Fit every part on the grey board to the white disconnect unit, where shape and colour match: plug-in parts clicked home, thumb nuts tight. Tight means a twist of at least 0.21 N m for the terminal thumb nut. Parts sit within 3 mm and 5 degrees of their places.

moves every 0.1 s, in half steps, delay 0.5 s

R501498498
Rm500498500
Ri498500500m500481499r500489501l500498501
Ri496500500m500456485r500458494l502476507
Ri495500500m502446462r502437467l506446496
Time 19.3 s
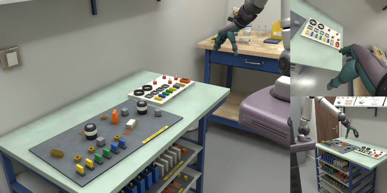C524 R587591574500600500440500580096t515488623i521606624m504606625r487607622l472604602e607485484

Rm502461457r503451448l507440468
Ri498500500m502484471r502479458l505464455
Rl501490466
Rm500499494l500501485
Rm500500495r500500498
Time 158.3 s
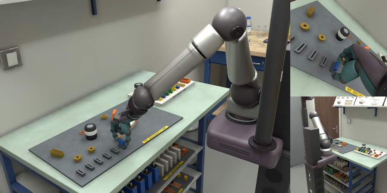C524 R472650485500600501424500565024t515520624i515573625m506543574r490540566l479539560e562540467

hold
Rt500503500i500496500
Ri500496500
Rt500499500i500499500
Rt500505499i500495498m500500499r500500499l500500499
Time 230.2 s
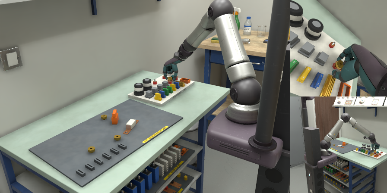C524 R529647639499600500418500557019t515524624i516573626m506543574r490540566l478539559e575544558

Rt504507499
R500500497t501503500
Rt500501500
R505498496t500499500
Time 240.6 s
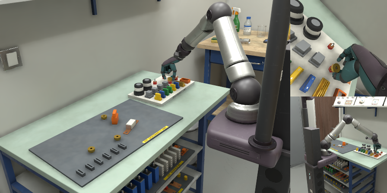C524 R526648641500600500412500547024t511518625i515570625m506543574r490540566l478539559e575548562

R501498494500496500500
hold
hold
R502498499t500504500i500496500
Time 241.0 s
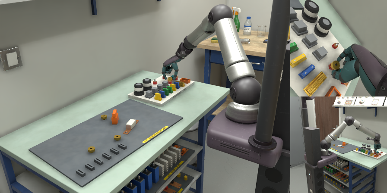C524 R528648642500600500403500522019t516523624i515571625m506543574r490540566l478539559e578551566

hold
Rt500504500i500496500
Rt500503500i500496500
Rt500503500i500496500
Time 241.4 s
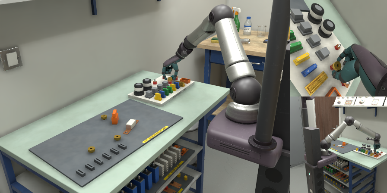C524 R528648641500600500402500519019t515523624i515571625m506543574r490540566l478539559e579551567

Rt500499500i500499500
Rt500505499i500494498m500500499
Rt501512497i502487496m500500497r500500497l501500498
Rt501517495i502484495
Rm500500497r500500497l501501497
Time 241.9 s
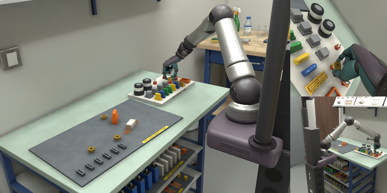C524 R528648641500600500402500519012t515527624i515566626m506543574r490540566l478539559e579551567

Ri502484495m500500497r500500497
Rm500500497l501500498
Rm500500497r500500497l500500498
Rm500500497l500500498
R502498499500502500500t502519494i503481493m500500497r500501497l500500498
R502498499500514500500t503527490i504473489m500500497l500501498
R502498499500528500500t504528489i505472488r500501498
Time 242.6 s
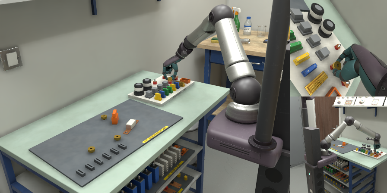C524 R528648641500600500402500519010t515529624i515565625m506543570r490540562l479540556e579551567

R501498494500538500500i499472488m500501498r500501498l500501499
R501498494500540500500t509528489l500501499
R503498500503542500500
R503498500501542502500t510529488m500501499r499501499l500501499
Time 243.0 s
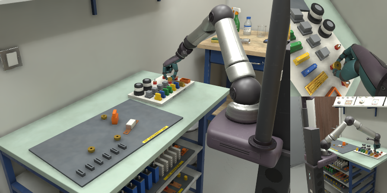C524 R528648641500600500402500519010t515529624i515565625m506544566r490541559l479540554e579551567

R503498500500542500500
R503498500500542500500
R503498500502542499500
R503498500502542499500
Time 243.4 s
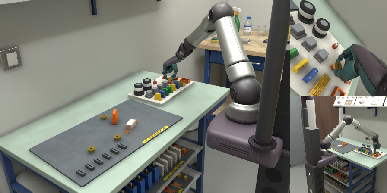C524 R528648641500600500407500538010t512530624i516564625m506544563r490542556l478541552e577548563

R503498500502534499500
R503498500500524500500
R506498501500518500500t512529488
R502498499500498500500
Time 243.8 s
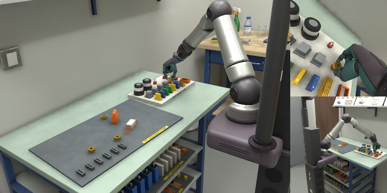C524 R528648641500600499420500560010t513530624i516564625m506545563r490543556l478542551e574545559

Rt514529488
hold
hold
hold
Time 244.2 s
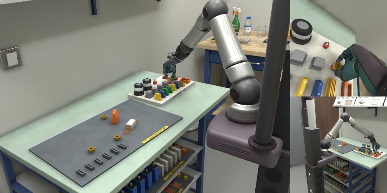C524 R528648641500600500434500575010t510530623i516564625m506545562r490543556l478542551e569544555

R502498499500502500500
R503498500500512500500t514530488i504473489
R503498500500522500500
R506498501502530499500
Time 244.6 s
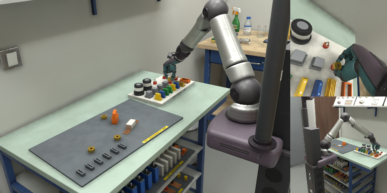C524 R528648641500600500433500574010t512530624i516564625m506545562r490543556l478542551e570544555

R506498501502530499500
R504498499502522499500
R504498499
R502498499500496500500
Rt515530487i505473489
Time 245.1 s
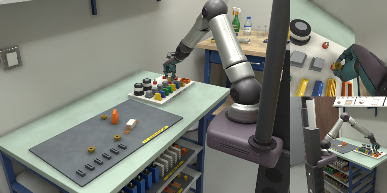C524 R528648641500600500436500577010t512529624i515564625m506545562r490543556l478542551e568543554

hold
hold
hold
Rt508517495i501484495
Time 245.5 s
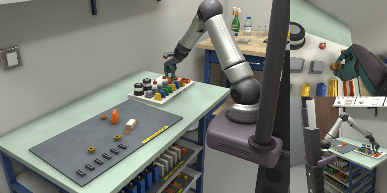C524 R528648641500600500447500585011t512529624i515564625m506545562r490543556l478542551e564543551

R502496499t501502500i500498500
Rt500498500i500502500
Rt501497500i500504500
Rt502493500i500507500m500499502r500499502l500499501
Rt502493500i499507500m500498507r500499504l500498504
R500500497t501496500i499503500m500498507r501497505l501498506
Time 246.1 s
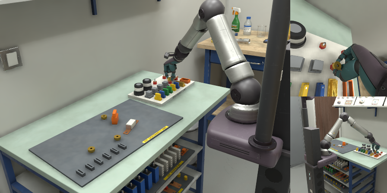C524 R528648641500600500444500583011t513529624i516565625m506545562r490543556l478542551e565543552

Rt501500500m500499507r500499506l501500504
Ri500499500m500500505r500500504l500500503
Rm500500502r500501503l500500502
R500500497m500501502r500500502
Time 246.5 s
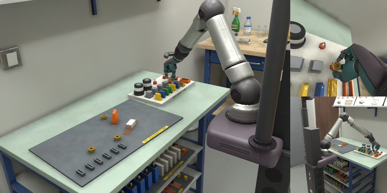C524 R528647641500600500444500583020t514523624i516571626m506545564r490542557l478541552e565543551

Rr500500502l501500501
hold
Rr500500501l500499501
Rl500499501
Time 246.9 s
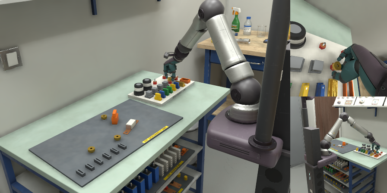C524 R528647641500600500444500583021t515521624i515572626m506543573r490541564l478540558e565543551

hold
R502488499
R500468497
R492452483500498500500
R477446460500496500500
R462452434500494500500t500499500i500501500
R448466409500492500500
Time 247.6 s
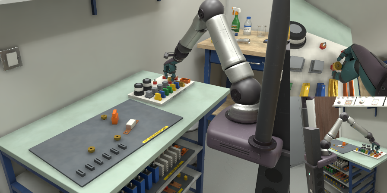C524 R528648641500600500444500583022t515522624i515572626m506544574r490540566l478539559e565543551

R440480395500492500500
R435490386500492500500
R434496384500494500500
R436498383500494500500
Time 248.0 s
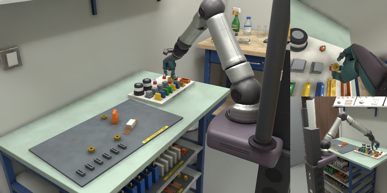C524 R526641638500600500444500583022t515522624i515572626m506544574r490540566l478539559e564540547

R436500383500492500500
R437498385500492500500
R437500385497492500500
R437500385497494500500
